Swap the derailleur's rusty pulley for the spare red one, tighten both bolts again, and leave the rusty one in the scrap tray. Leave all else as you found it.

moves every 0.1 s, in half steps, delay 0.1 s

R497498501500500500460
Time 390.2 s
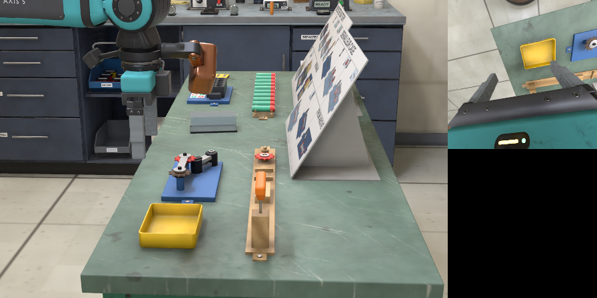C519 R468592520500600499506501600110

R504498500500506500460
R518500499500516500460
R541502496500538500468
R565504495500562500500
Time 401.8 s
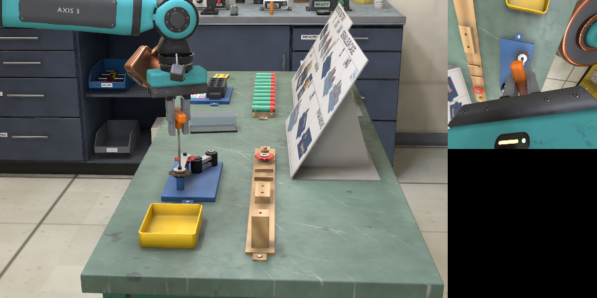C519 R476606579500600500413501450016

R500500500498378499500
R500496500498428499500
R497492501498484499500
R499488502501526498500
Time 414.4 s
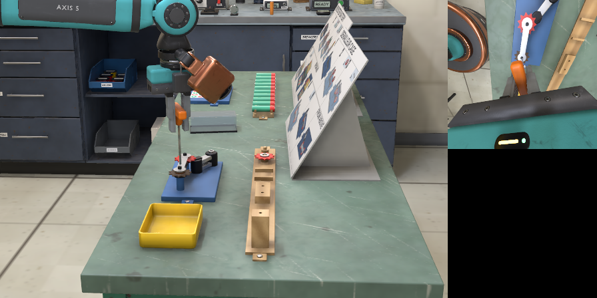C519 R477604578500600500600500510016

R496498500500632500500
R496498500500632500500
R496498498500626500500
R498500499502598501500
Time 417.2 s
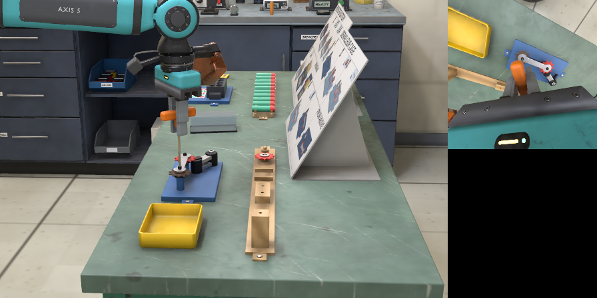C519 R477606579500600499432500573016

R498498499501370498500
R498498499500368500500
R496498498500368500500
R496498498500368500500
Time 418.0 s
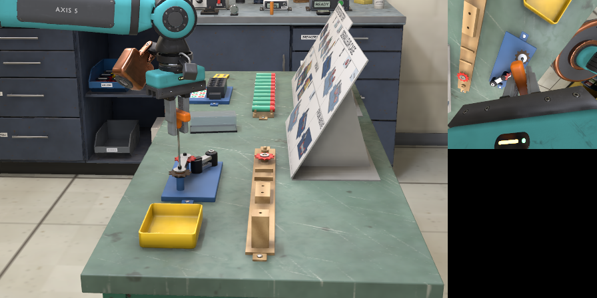C519 R476606579501600501433501426016

R498496499500428500500
R498494499500486500500
R498488499500528500500
R498486499498546499500
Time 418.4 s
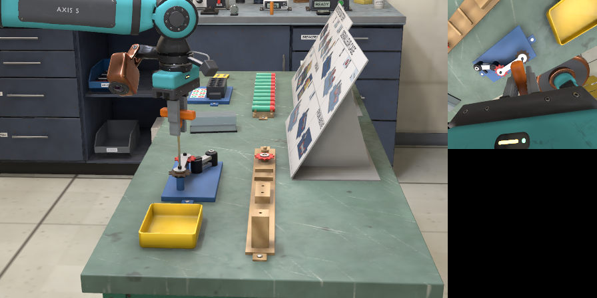C519 R476605579500600501453500412016

R498488499500574500500
R497494501500604500500
R500496500500626500500
R500496500501630498500
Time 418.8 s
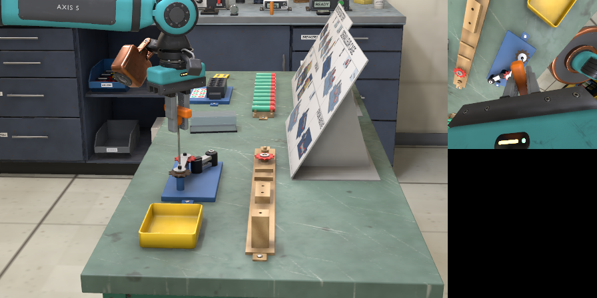C519 R476604579500600500412500452016

R501496498501632498500
R498496499501632498500
R498496499501632498500
R498498499501632498500
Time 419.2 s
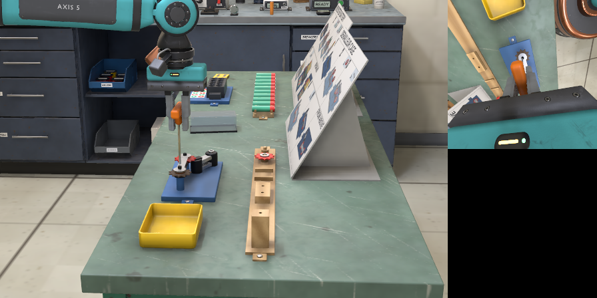C519 R477604579500600499406500533016

R499498497501632498500
R499500497500632500500
R498498499500632500500
R498498499500632500500
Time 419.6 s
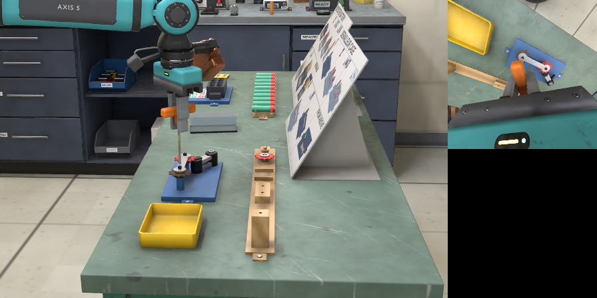C519 R477604579500600500461500592016

R496498498501630498500
R496498498501630498500
R496498498498632499500
R496498498500632500500
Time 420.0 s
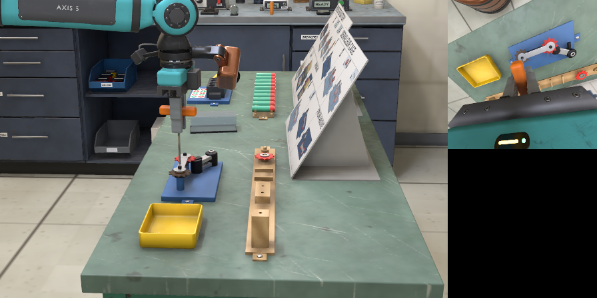C519 R477604578500600500542500591016

R497498501500632500500
R496496500500632500500
R497496501499632502500
R498496499499632502500
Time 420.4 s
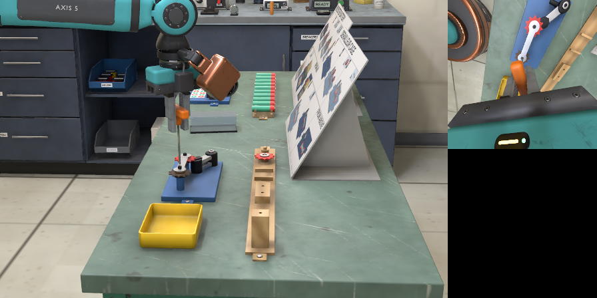C519 R477604578500600500595500530016

R498498499500632500500
R498498499500632500500
R496498498500632500500
R498498499499626502500
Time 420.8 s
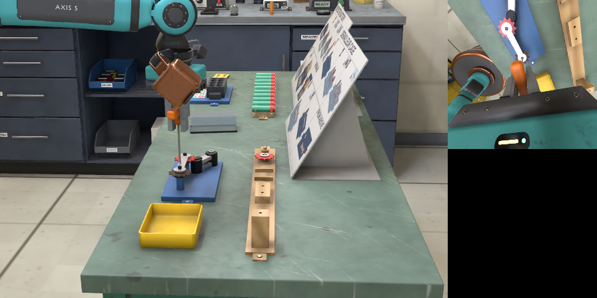C519 R476604578500600500586500450016

R498502499499598502500
R498504499500564500500
R498508499500530500500
R496508498
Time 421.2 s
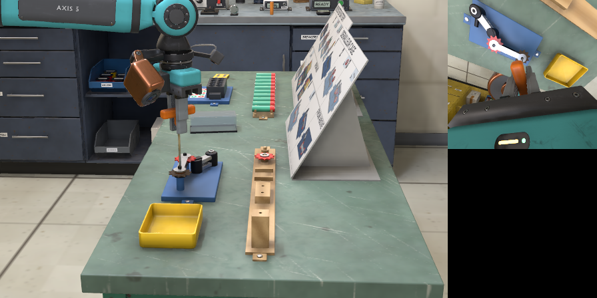C519 R476605578500600500553500415016

R498506499500502500500
hold
hold
R498502499500454500500
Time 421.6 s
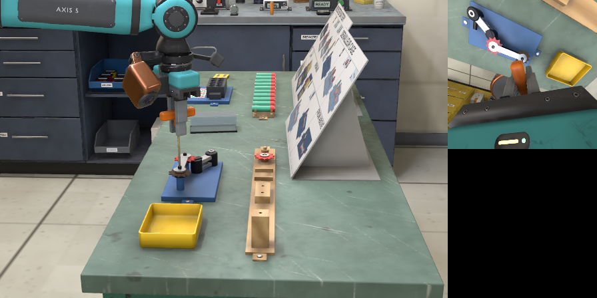C519 R476606578500600500552500415016

R498500499500408500500
R498500499500374500500
R498500499500368500500
R498500499501368498500
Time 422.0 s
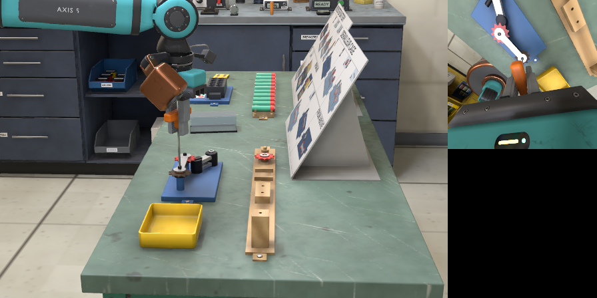C519 R476606578499600500593501463016

R498500499501368498500
R498500499501368498500
R498500499500366500500
R499500497500366500500
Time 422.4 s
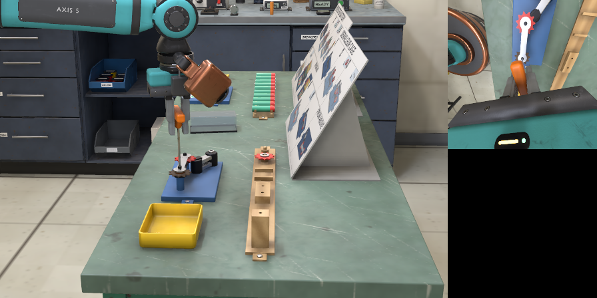C519 R477606578499600500590501544016

R499500497500366500500
R499500497500368500500
R498500499500368500500
R498500499500368500500
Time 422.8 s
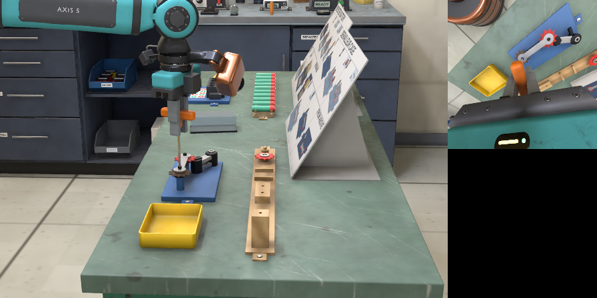C519 R477606578500600500529500596016

R498500499500366500500
R498502499500366500500
R497500501500368500500
R498500499500368500500
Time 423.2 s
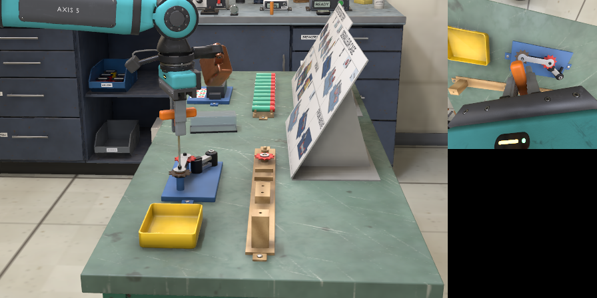C519 R477606579500600500449501586016

R500500500500368500500
R498500499500366500500
R498500499500366500500
R498500499500368500500
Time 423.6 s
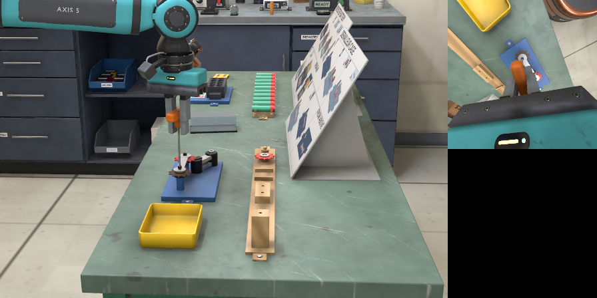C519 R476605579501600500402501520016

R498500499500368500500
R498500499498368499500
R497500501498366499500
R497500501498366499500
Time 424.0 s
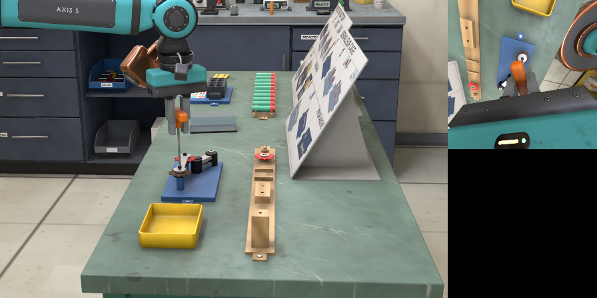C519 R476605579501600500419501442016

R498500499500376500500
R498498499500428500500
R498494499500484500500
R497490501498526499500
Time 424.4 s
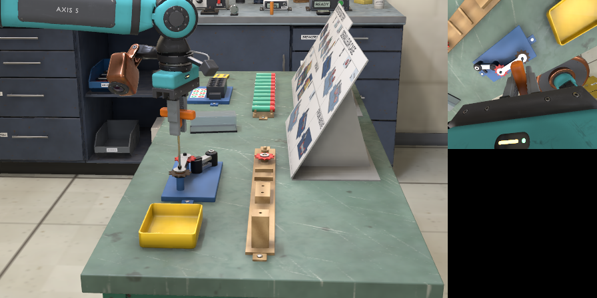C519 R476605579500600500457500409016

R497486501500544500500
R498488499500572500500
R498492499500600500500
R498496499500618500500
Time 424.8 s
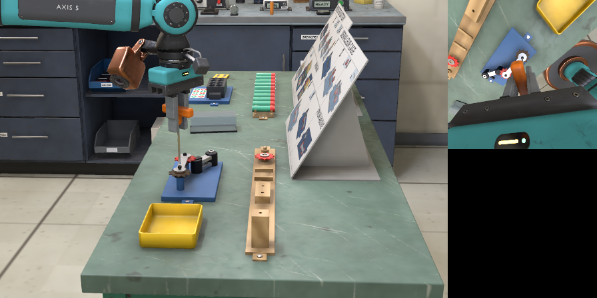C519 R476604579500600500425500434016

R498496499501624498500
R500496500501624498500
R501496498501624498500
R500498500501624498500
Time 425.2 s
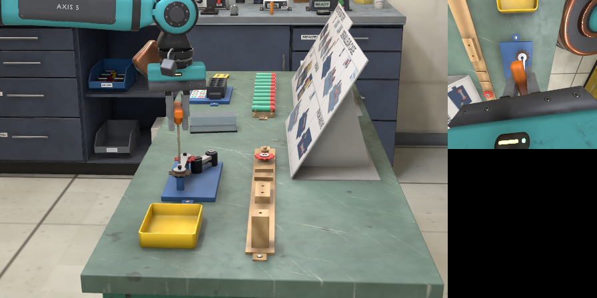C519 R476604579500600499400500507016

R498498499501626498500
R498498499501626498500
R499498497500626500500
R499498497500624500500
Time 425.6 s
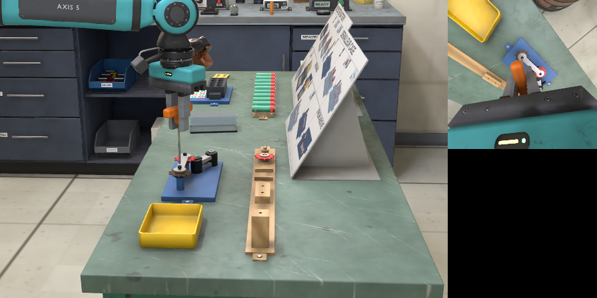C519 R477604579500600499435500576016

R497498497500624500500
R496496498501624498500
R496496498501626498500
R498498499500626500500
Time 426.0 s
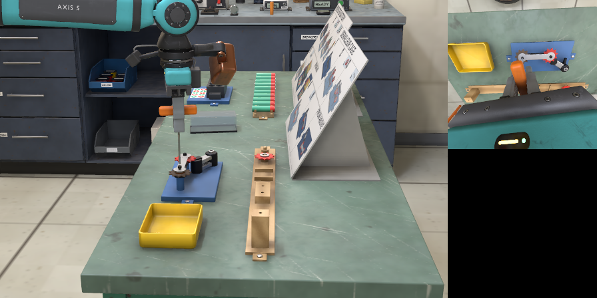C519 R477604579500600500508500600016

R499498497500624500500
R499498497498624499500
R496498498498624499500
R496498498500626500500
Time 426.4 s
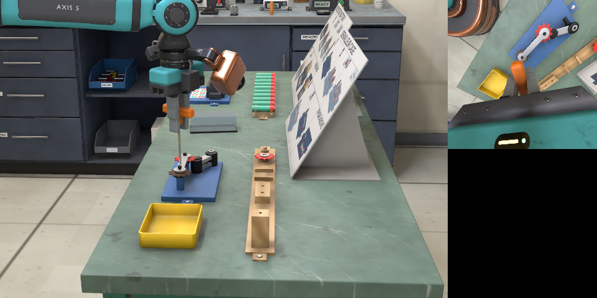C519 R477604578500600500576500564016

R496498498500620500500
R498500499500594500500
R497504503499562502500
R497508501499530502500
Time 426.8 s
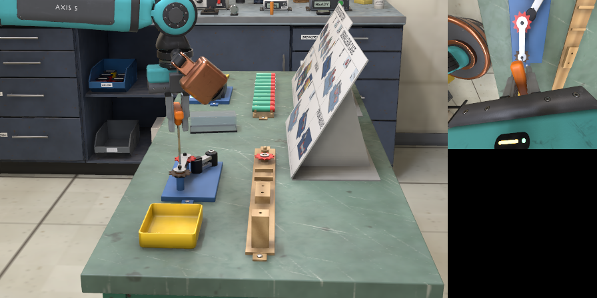C519 R477604578500600500600500508016

R497510501
R498506499500502500500
hold
hold
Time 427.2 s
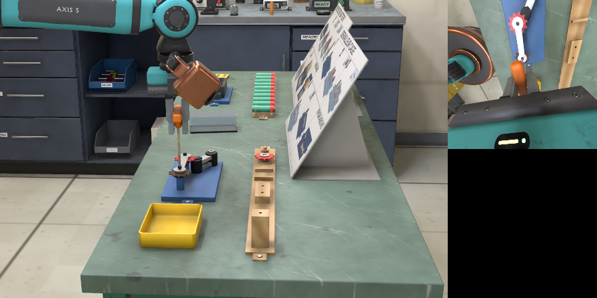C519 R477605578500600500600500502016

R500500500500458500500
R500500500500414500500
R500500500500382500500
R500500500501378498500
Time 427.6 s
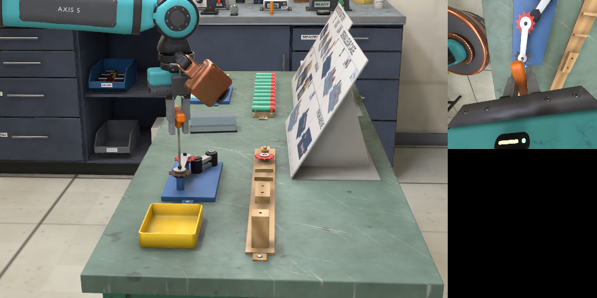C519 R477605578499600499591501542016

R498500499501376498500
R499500497503376499500
R501500498502376501500
R500500500500378500500
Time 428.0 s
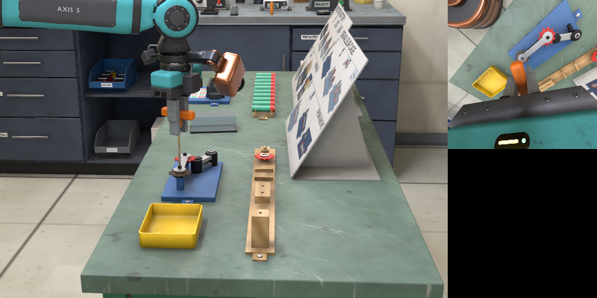C519 R477605578499600500536500593016

R500500500500376500500
R498500499501376498500
R498500499503376499500
R498500499501378498500
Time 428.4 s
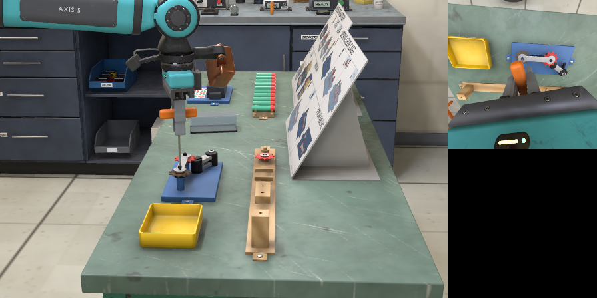C519 R477605579500600499460501592016

R500500500500376500500
R500500500500376500500
R500498500500376500500
R498498499500378500500
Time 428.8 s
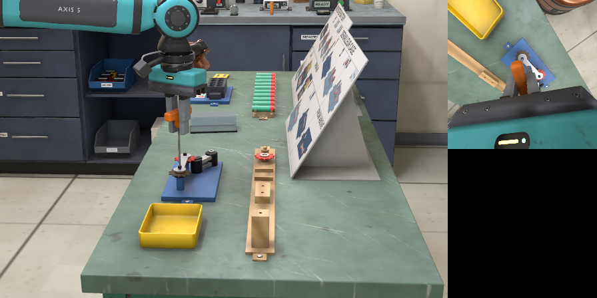C519 R477605579500600500408500538016

R498498499501376498500
R498498499500376500500
R498500499500376500500
R498500499500378500500
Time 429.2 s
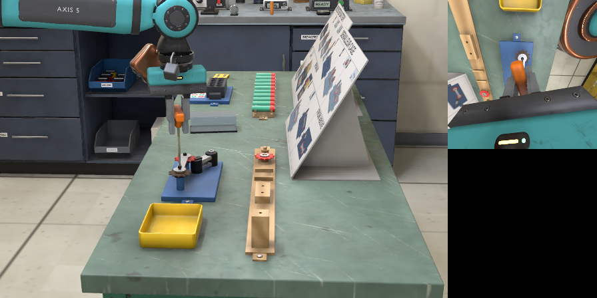C519 R476605579500600500407500463016

R498502499500378500500
R498502499500386500500
R500498500498432499500
R500494500498486499500
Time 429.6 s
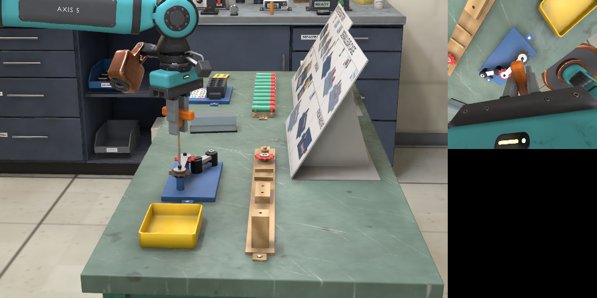C519 R476605579500600500451500413016

R500488500501526498500
R499486497501534498500
R499488497501526498500
R496492498
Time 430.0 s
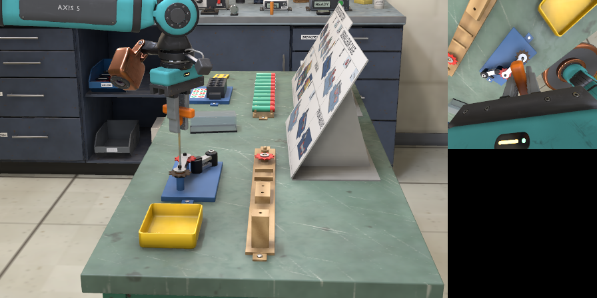C519 R476604579500600500437500422016

hold
hold
R498498499
R498498499501506498500
R499494502501536498500
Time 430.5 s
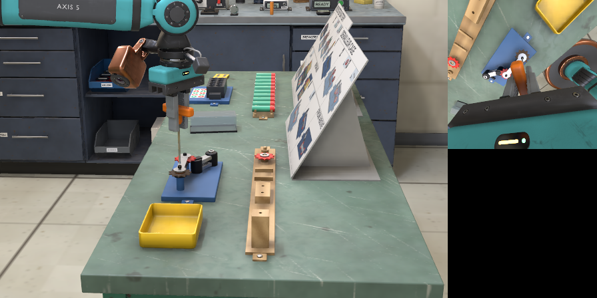C519 R476604579500600500436500423016

R498488504500570500500
R498486510500598500500
R498488514500610500500
R499490517501616498500
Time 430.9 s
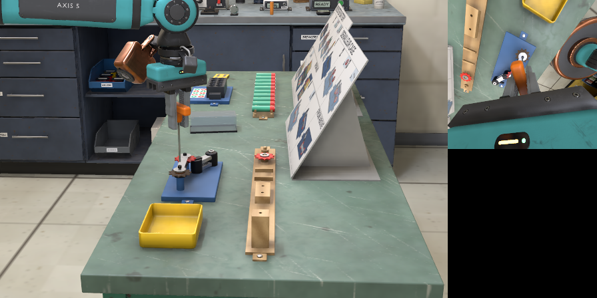C519 R476602580500600500409500458016

R499492519501618498500
R499492519501618498500
R498492521501618498500
R499494519501618498500
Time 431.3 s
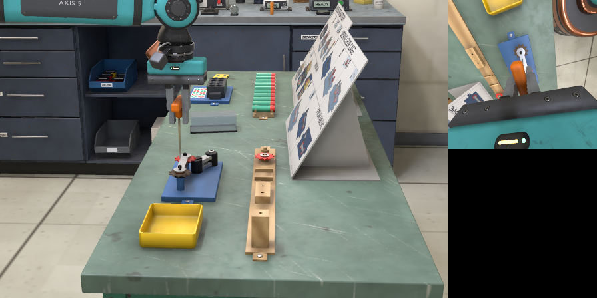C519 R477601584500600499405501531016

R499498519500618500500
R500498520500618500500
R500496520500618500500
R500496520501618498500
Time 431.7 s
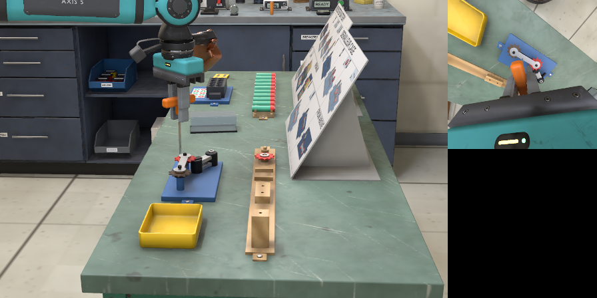C519 R477601587500600499451501587016

R499496517501618498500
R499498517501618498500
R501498518501618498500
R500498520500618500500
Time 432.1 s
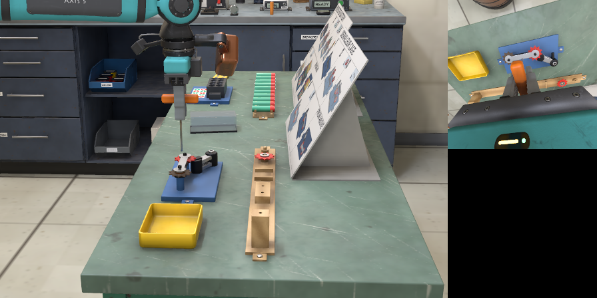C519 R478601590500600500524500597016

R499498519500618500500
R499498519500618500500
R499498517498618499500
R501496518500618500500
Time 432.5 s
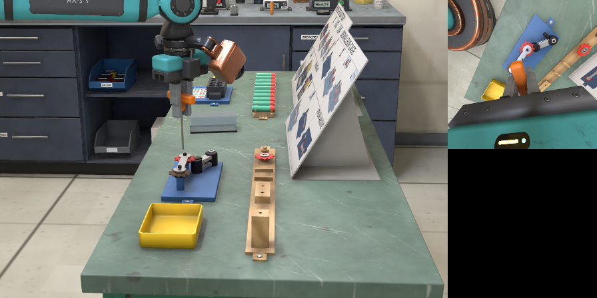C519 R478601594500600500583500555016

R501498518500618500500
R499498519500618500500
R499500519499614502500
R498500514500596500500
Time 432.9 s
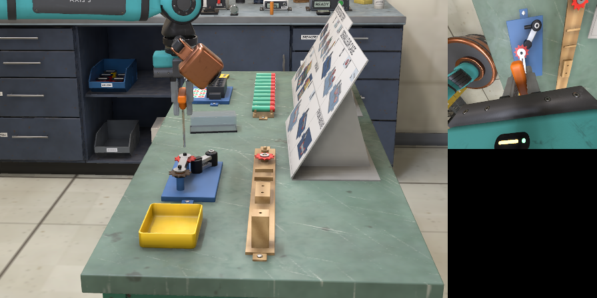C519 R478601597500600500599500484016

R499502508500572500500
R497502503500542500500
R497502501
R498502499502504501500
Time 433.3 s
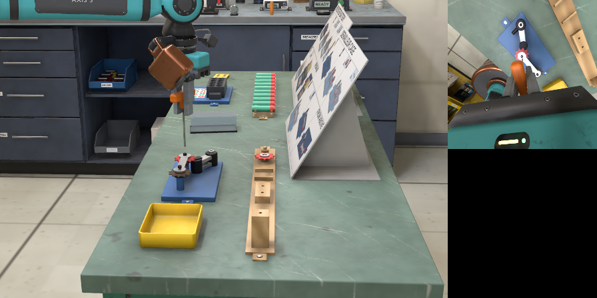C519 R478602599500600500583500445016

R498500499
hold
R498496499500502500500
hold
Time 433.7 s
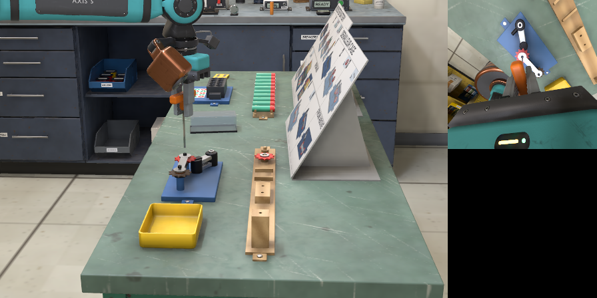C519 R478602599499600500583501444016

hold
R498498499
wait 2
R498504499
R496510498
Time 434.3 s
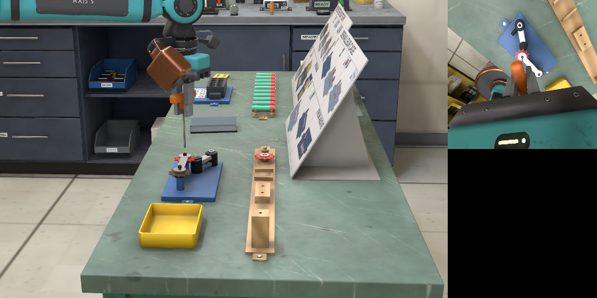C519 R478602599499600500583501444016

R496514498
R498512499
R498512499
R498510499
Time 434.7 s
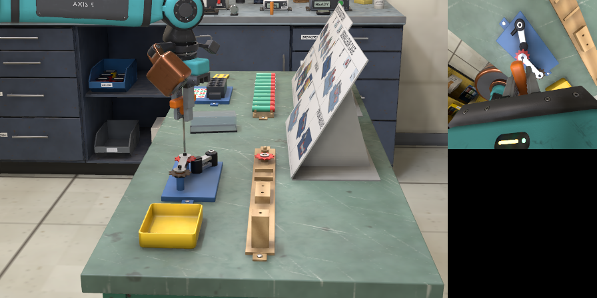C519 R478605599499600500583501444016

R498506499
hold
R498500499
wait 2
R499500497501456498500
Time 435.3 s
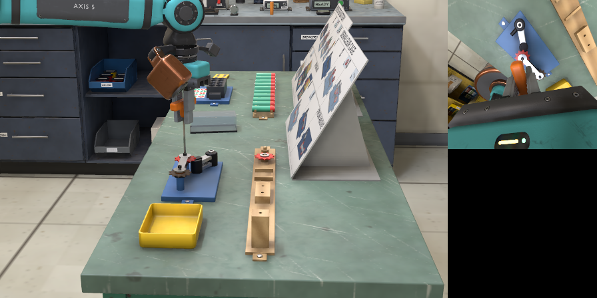C519 R478606599499600500583501444016

R499500497500412500500
R499500497500380500500
R499500497500376500500
R497500497501376498500
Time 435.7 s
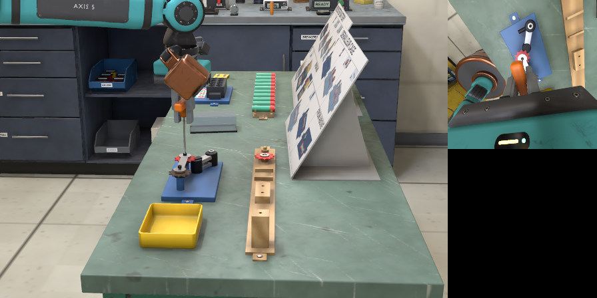C519 R478606599499600500600501492016

R499500497501376498500
R498500499501376498500
R498500499500374500500
R498500499500374500500
